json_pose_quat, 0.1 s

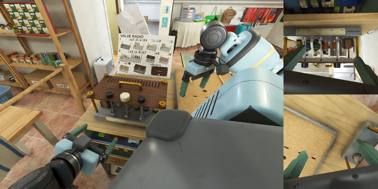R 210 -516 1025, 1 0 -100, 42 91 0, 110. L 411 -169 956, 33 -83 -45, 94 26 21, 110. Base. Head -55 40. Camera 160 -69 1326, 44 -63 -64, -82 -57 0
{"right": {"position": [0.210, -0.516, 1.025], "rotation": [0.003, 0.217, 0.976, 0.002], "gripper": 0.110}, "left": {"position": [0.411, -0.169, 0.956], "rotation": [0.465, 0.557, 0.644, -0.242], "gripper": 0.110}, "base": [0.000, 0.000, 0.000], "head": [-0.960, 0.697]}

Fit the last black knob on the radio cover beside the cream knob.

{"right": {"position": [0.185, -0.540, 1.019], "rotation": [0.003, 0.260, 0.966, 0.002]}, "left": {"position": [0.411, -0.169, 0.954], "rotation": [0.464, 0.557, 0.645, -0.243]}, "head": [-0.958, 0.697]}
